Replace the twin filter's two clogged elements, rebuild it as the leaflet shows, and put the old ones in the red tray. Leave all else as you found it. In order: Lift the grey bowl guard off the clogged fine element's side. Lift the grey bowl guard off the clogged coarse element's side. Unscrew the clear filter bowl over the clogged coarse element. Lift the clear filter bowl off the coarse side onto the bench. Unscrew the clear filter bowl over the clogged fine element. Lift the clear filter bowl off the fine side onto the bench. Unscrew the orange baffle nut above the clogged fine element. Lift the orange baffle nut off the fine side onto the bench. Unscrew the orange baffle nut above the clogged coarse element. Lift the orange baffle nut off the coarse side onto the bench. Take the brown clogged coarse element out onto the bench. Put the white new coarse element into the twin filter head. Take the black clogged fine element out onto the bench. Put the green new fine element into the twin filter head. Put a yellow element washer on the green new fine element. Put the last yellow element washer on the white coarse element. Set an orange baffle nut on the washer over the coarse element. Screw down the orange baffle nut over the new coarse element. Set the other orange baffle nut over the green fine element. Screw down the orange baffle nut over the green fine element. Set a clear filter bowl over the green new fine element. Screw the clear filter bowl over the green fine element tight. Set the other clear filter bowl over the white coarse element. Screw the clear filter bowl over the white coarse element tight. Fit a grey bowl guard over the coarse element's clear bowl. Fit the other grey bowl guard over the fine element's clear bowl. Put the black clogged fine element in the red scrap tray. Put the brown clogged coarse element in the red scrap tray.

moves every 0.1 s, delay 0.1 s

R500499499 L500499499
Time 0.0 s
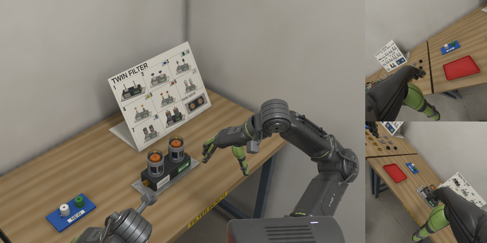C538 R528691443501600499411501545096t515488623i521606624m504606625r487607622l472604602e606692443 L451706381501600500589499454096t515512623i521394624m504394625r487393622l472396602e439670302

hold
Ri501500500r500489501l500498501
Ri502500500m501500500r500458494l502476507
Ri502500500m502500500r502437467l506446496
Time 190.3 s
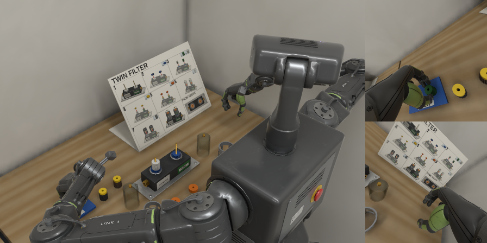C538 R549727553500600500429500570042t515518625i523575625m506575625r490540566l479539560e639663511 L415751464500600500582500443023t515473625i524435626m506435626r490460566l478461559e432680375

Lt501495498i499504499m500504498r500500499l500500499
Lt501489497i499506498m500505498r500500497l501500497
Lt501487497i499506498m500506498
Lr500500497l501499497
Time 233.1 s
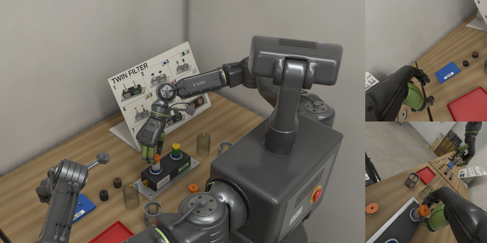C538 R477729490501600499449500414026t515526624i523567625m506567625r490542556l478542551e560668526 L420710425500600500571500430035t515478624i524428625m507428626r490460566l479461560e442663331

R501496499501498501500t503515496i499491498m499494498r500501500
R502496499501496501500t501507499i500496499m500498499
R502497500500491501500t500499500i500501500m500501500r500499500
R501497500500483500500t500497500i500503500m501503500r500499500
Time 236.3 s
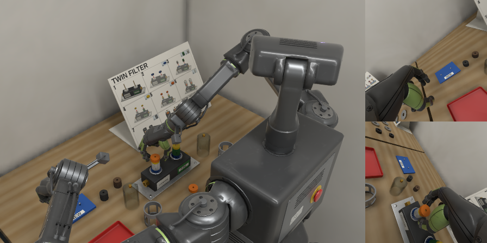C538 R478730490500600501400500502039t515520624i524574626m506573625r490540566l479539560e560642524 L420710425500600500571500430035t515478624i524428625m507428626r490460566l479461560e442663331

hold
hold
R501499500500500500500t500503500i500496500m500497500
Rt500505500i500494500m500495500
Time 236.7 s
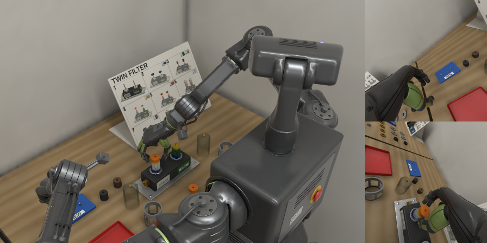C538 R478729490500600500400500497035t515521624i524571626m506572625r490540566l479539560e560642524 L420710425500600500571500430035t515478624i524428625m507428626r490460566l479461560e442663331

Ri500494500
Rt500504500i500495500m500495500
Rt500503500i500499499m500496500
Rt500504499i500496499m500498499
Rt501512497i499493498m500495498r500500497l500500498
Rt502520494i498489497m500492496l501500497
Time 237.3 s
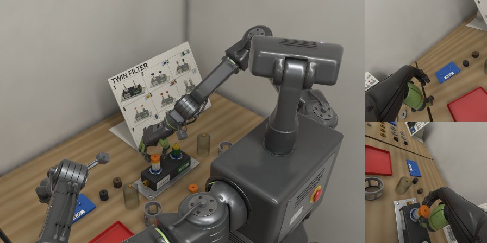C538 R478729490500600500400500497027t515525624i524567625m506567625r490540564l479539558e560642524 L420710425500600500571500430035t515478624i524428625m507428626r490460566l479461560e442663331

R502499500500502500500i498489497r500500497
R501500500500517500500t502520495i498488497m499491497r500500497l501501497
R501499500500536500500t502519495r500500497
R501499501500548500500r500500497l500500498e476515493
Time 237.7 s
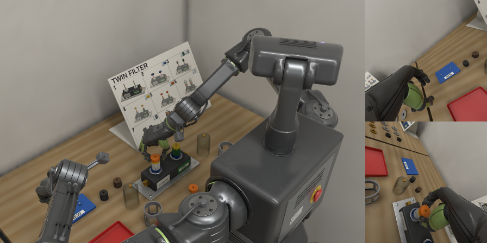C538 R478729490501600500403501523026t515526624i523567625m506567625r490540561l479540555e559646524 L420710425500600500571500430035t515478624i524428625m507428626r490460566l479461560e442663331

R501499501500553500500i499488497r500500497l500500498
R500499500500554500500
R500500500500555500500r500501498l500501498
R501500501500555500500
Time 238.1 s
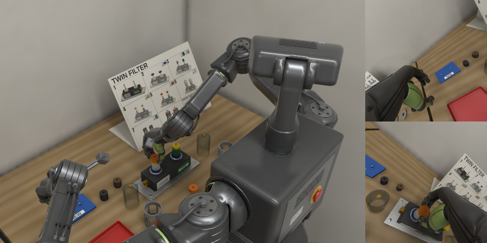C538 R477729490500600499448501585025t514526624i524566625m506566625r491540558l479540553e543651518 L420710425500600500571500430035t515478624i524428625m507428626r490460566l479461560e442663331

R501499501500555500500
R501500501500555499500t503520494i498490497r499501499l500501499
R501500500500555499500e472513475
R502500500500555499500e473504473
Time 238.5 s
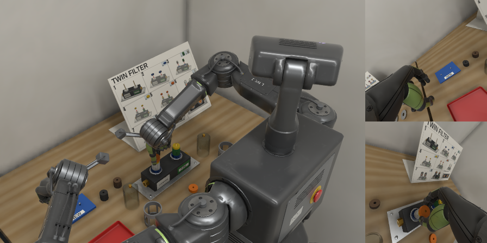C538 R477729490500600500535500594025t514526624i524566625m506567625r490542557l478541551e530657508 L420710425500600500571500430035t515478624i524428625m507428626r490460566l479461560e442663331

R501500500500555500500r500501499e478504476
R500499500500555500500e485520484
R501500500499554500500e492532490
R502500501499555500500
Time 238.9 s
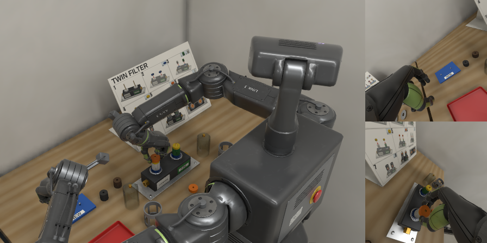C538 R477729490500600500592500539025t514526624i524566625m506567625r490542556l478541551e524664501 L420710425500600500571500430035t515478624i524428625m507428626r490460566l479461560e442663331

R501500501500554500500e496511493
R501500500500555501500
R501500500500555501500e506504507
R501500501500555501500
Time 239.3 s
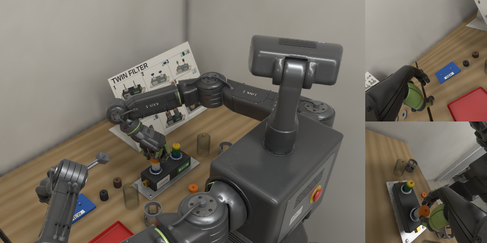C538 R477729490501600500595499469025t515526624i524567626m506567625r490542556l478541551e524668501 L420710425500600500571500430035t515478624i524428625m507428626r490460566l479461560e442663331

R501500501500555501500
R501500501500555501500
R501500500500555501500i498487497
R501500500500555501500
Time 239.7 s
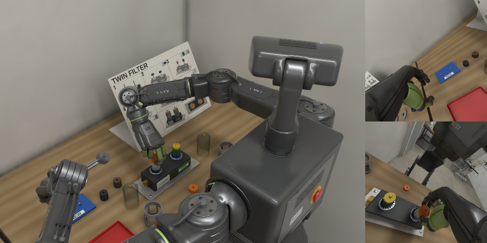C538 R477730490501600501543500410025t515526624i524567626m506567625r490542556l478541551e536670513 L420710425500600500571500430035t515478624i524428625m507428626r490460566l479461560e442663331

R501500501500555501500
R501500501500555501500
R501500500500555502500
R501499500500541502500
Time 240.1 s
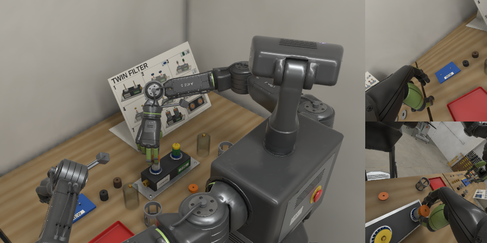C538 R477730490501600500465501406025t516526624i524567626m506566625r490542556l478541551e556670524 L420710425500600500571500430035t515478624i524428625m507428626r490460566l479461560e442663331

R501499500500520502500t501518495i498488497m500493498
R501499500500505501500
hold
Rt501517496i499489497
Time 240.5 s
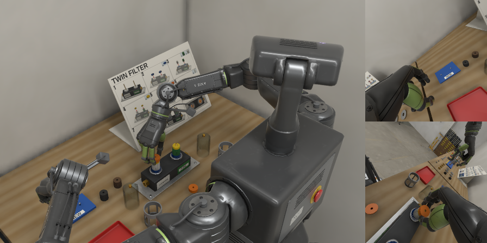C538 R477729490500600500449500414025t515526624i524566626m506566625r490542556l478541551e560669526 L420710425500600500571500430035t515478624i524428625m507428626r490460566l479461560e442663331

R501499500500499500500t500508498i499495499m500497499
R501500501500497500500t500500499i500501500m500501500
R501500500500493500500t500498500i500503500m500503500
R501499500501487500500t500496500i500504500m500504500
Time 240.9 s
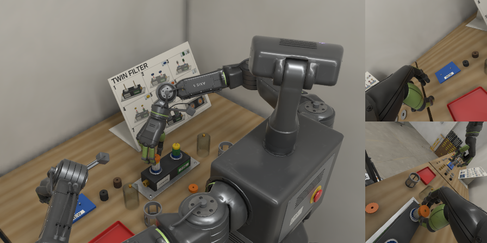C538 R477730490500600499453500412029t516524624i524568626m506568625r490542556l478541551e559669526 L420710425500600500571500430035t515478624i524428625m507428626r490460566l479461560e442663331

R501499500501474500500t500494500i499508499m500506500r500499502l500499502
R501499500500459500500t500496500i500505499r500497503l501497503
R502500500500450500500t500499500r500499506l500498505
R502499499500448500500r500499504
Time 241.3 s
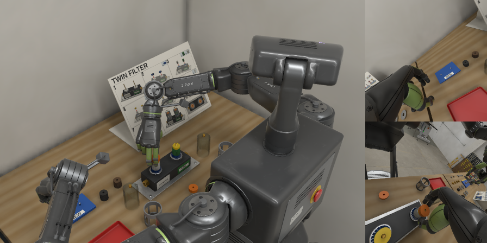C538 R477730491500600500514500401039t515520624i524574625m506574625r490540561l478539555e546671520 L420710425500600500571500430035t515478624i524428625m507428626r490460566l479461560e442663331

R502499499500446500500l501499503
R502499499500446500500i500499500r500500502l501500502
R502499500501446500500r500500502
R502498500501446500500r500500502l500500501e470489470
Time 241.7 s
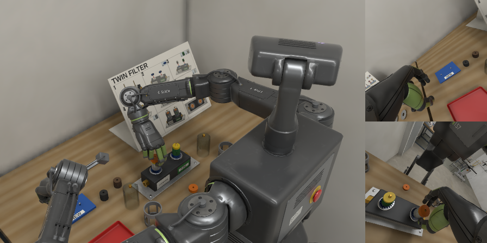C538 R477730490499600499574500433039t516520624i524574625m506574625r490540564l479539558e530670507 L419710425500600500571500430035t515478624i524428625m507428626r490460566l479461560e442663331

R502498500501447500500r500500502l500500501
R502499500502447500500r500500502l500500501
R502499500501446500500
R502499501501447500500e498493497
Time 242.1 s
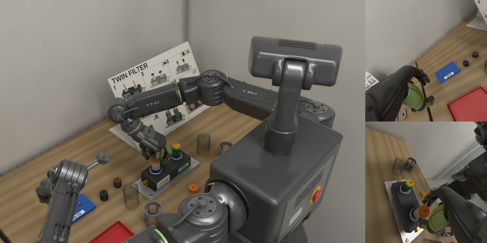C538 R477730490500600499600501506039t516520624i524573625m506574625r490540566l479539559e523665500 L420710425500600500571500430035t515478624i524428625m507428626r490460566l479461560e442663331

R502499501501447500500e502496503
R502499500501447500500
R502499499500447500500
R501498500500447500500
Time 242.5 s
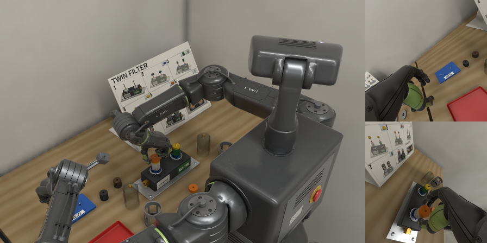C538 R477730490500600500558500581039t516520624i524573625m506574625r490540566l479539559e526661504 L420710425500600500571500430035t515478624i524428625m507428626r490460566l479461560e442663331

R501499500500447500500
R502499500500448500500
R502499500500448500500
R501499500500448500500
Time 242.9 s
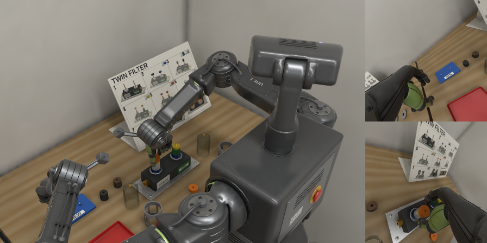C538 R478730490500600500484500599039t516520624i524573625m506574625r490540566l479539559e534653511 L420710425500600500571500430035t515478624i524428625m507428626r490460566l479461560e442663331

R501498500500448500500
R502498500500447501500
R502499500500447501500
R502499500500447500500
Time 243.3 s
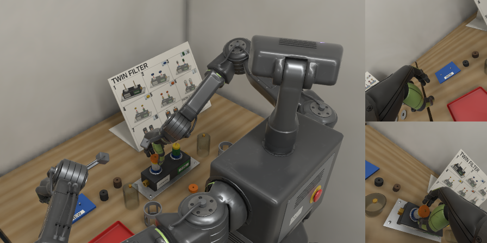C538 R478730490501600500419500559039t516520624i524573625m506574625r490540566l479539559e549648521 L420710425500600500571500430035t515478624i524428625m507428626r490460566l479461560e442663331

R501499500500449500500
R501499500499450500500e526486508
R501498501499461501500
R500497502499480502500
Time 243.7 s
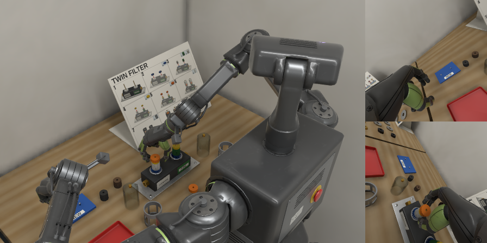C538 R478730490500600501400500499039t516520624i524573625m506574625r490540566l479539559e560643524 L420710425500600500571500430035t515478624i524428625m507428626r490460566l479461560e442663331

hold
hold
hold
Rt499504500i500496500m500496500
R501499500500500500500
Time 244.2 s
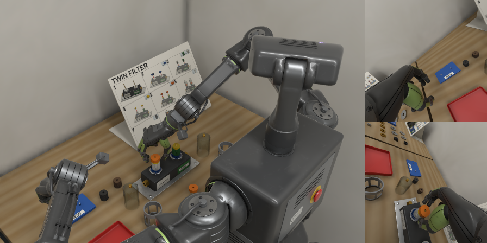C538 R478730490500600500400500498038t515520624i524573625m506574625r490540566l479539559e561642524 L420710425500600500571500430035t515478624i524428625m507428626r490460566l479461560e442663331

Ri500496500m500496500
Rt500503500i500496500m500496500
Ri500496500m501496500
Rt500503500i500496500m501496500
Rt501505499i499498499m500498499r500500499
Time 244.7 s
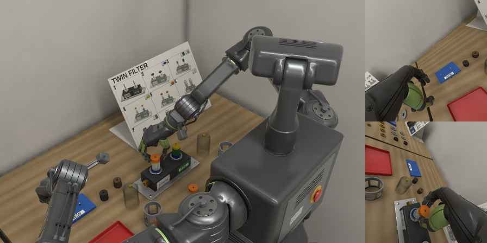C538 R478730490500600500400500498028t515524624i524567625m507567625r490540566l479539559e560642524 L420710425500600500571500430035t515478624i524428625m507428626r490460566l479461560e442663331

Rt501514497i499494499m499495498r500500497l500501498
Rt502521494i498491497m499492496l501500497
Rr500500497l501501497
R501500500500509500500t502520494i499489497m500490496r500500497l501501498
R501500500500528500500m500490497r500500497l501501498e492513500
